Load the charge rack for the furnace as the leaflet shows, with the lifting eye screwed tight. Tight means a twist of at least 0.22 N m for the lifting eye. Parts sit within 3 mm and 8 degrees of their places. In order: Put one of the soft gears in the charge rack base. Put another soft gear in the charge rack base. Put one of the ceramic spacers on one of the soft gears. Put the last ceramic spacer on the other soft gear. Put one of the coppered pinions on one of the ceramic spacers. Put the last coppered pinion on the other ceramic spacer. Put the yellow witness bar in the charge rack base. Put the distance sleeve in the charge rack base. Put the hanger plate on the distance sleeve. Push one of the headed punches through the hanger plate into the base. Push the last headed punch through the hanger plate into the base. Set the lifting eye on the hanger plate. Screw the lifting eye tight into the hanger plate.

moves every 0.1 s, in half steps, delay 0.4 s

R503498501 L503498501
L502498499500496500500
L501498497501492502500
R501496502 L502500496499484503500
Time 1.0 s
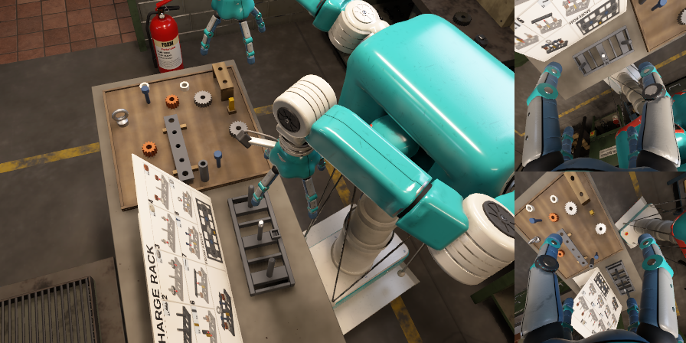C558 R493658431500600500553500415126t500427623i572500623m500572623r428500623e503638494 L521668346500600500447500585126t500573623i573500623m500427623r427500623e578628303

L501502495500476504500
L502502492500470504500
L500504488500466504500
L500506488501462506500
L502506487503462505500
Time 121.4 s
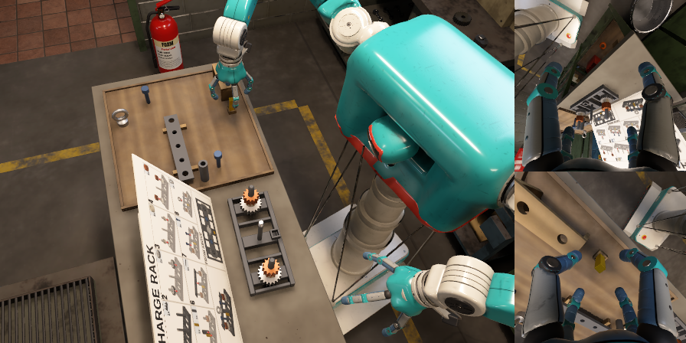C558 R490729457500600500526500403080t500453625i550500625m500546626r449500626e521647516 L566705306466592520520528406126t500573623i573500623m500427623r427500623e647630268

Rr493500495
Rt500509500m500492500r495500496
R502498499500502500500t500512500m500488500
R502500499t500511499m500490499
R500502500500504500500t500508499m500491499
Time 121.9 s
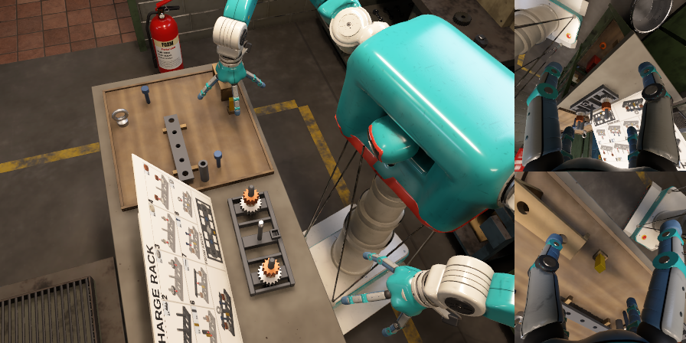C558 R490729457500600500526500404126t500427623i595500610m500572624r407500611e521647516 L566705306466592520520528406126t500573623i573500623m500427623r427500623e647630268

R500502500t500506499m500490499
R500502500498506501500t500506500m500489500
R500502500498506501500t500505500m500488500
R501504502500506500500t500506500m500488500
R501504502t500507500m500488500
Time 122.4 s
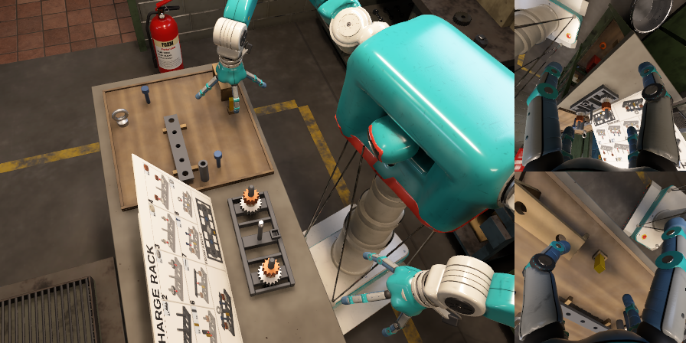C558 R490730457500600500525500403106t500440623i596500609m500560623r404500608e520647516 L566705306466592520520528406126t500573623i573500623m500427623r427500623e647630268

R500502500500502500500t500508500m500488500
R500504500t500508500m500488500
R501506502t500508500m500488500
R501508502t500511500m500488500
R502510499t500512500m500492500
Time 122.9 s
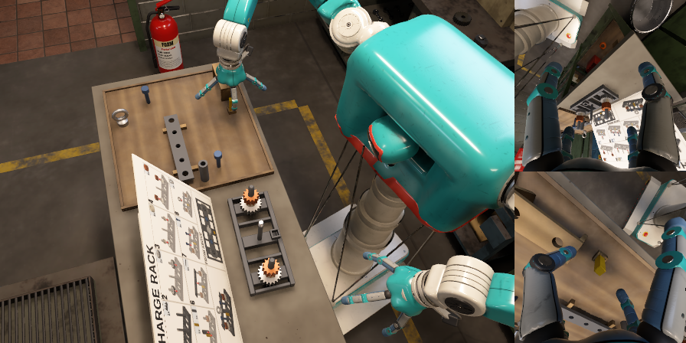C558 R490732457500600500520500402077t500451623i596500608m500541623r404500608e520648516 L566705306466592520520528406126t500573623i573500623m500427623r427500623e647630268

R502514496t500512500m500494500
R502520496t500512500m500496500
R501522497t500512500m500497500
R500508500t500502500m500497499
R501502502t500505498i498500502m500490496r501500501
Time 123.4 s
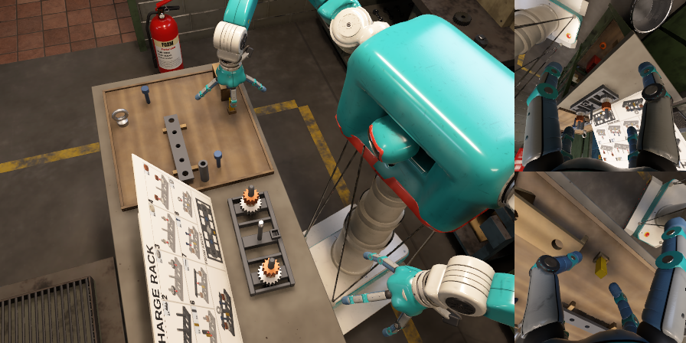C558 R490733458499600501519501402055t500459623i596500608m500527623r404500608e519648516 L567704306465592520519528406126t500573623i573500623m500427623r427500623e647630268

R501502502t500505500i501500500m500499500r501500500
Rt500504501
R500498500t500503501
Rt500502499i499500501m500497499
Rt500502500i501500499m500501500r497500497
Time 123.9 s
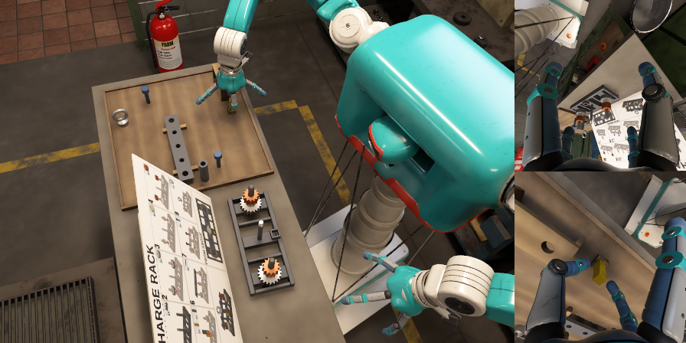C558 R490737457500600500520500402035t500472623i596500609m500521622r404500608e518650515 L567705306466592520519528406126t500573623i573500623m500427623r427500623e647630268

Rt500501500i501500499
Rt500504501m500497501
Rt500505500
Rt500505500
Rt500505500m500494500
Rt500505500m500494500
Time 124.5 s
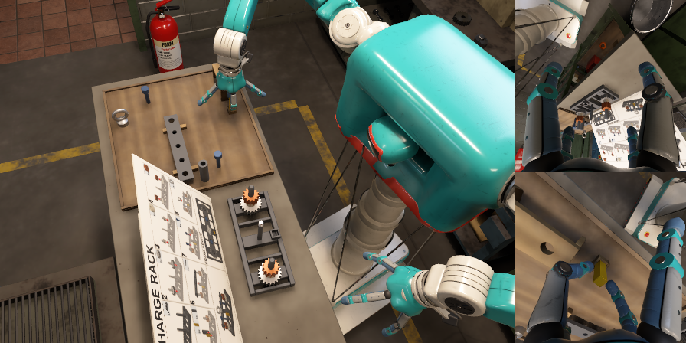C558 R490738457500600500520500402029t500478623i595500609m500521623r408500612e518650515 L566705306466592520520528406126t500573623i573500623m500427623r427500623e647630268

Rt500505500m500494500
Rt500505500m500494500
Rt500502500m500494499
Rt500506497i500500499m500491495
Rt500512493i498500502m500483489r499500499
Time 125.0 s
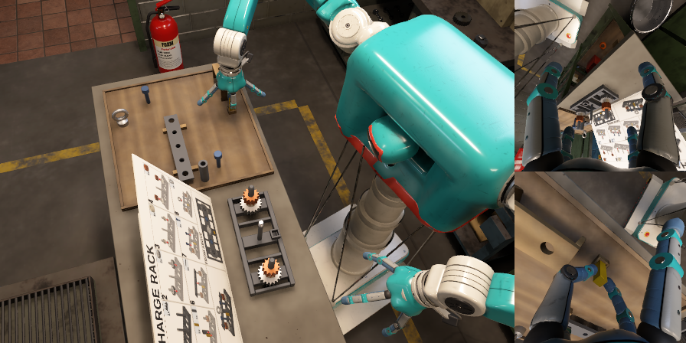C558 R490738457500600500520500402014t500486623i595500610m500514624r408500612e518650515 L566705306466592520520528406126t500573623i573500623m500427623r427500623e647630268

Rt500517489i495500504m500477484r502500502
Rt500516490i495500504m500478485r504500503
Rt500516490i494500504m500477485r504500503
Ri495500504r504500503
Ri494500504r504500503
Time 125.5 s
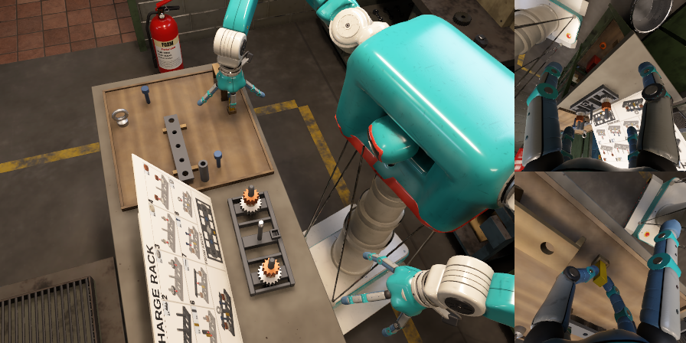C558 R490738457500600500520500402009t500489623i592500612m500510623r409500613e518650515 L566705306466592520520528406126t500573623i573500623m500427623r427500623e647630268

Ri495500503
hold
R500494500
R500492500i497500502
R500488500
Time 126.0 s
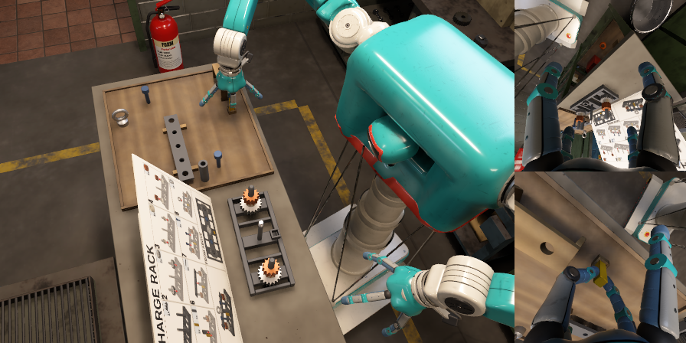C558 R490738457500600500520500402008t500489623i584500618m500510623r415500617e518650515 L566705306466592520520528406126t500573623i573500623m500427623r427500623e647630268

R500486500
R502484499
R502480499i501500499
R502480499
R502482499
